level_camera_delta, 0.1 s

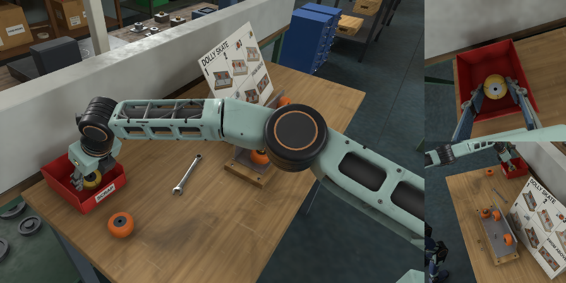R -300 573 510, -38 88 28, 59 0 81, 57. Camera 615, 3 65 76, 100 -5 0

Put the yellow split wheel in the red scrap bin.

R501503499500500500489
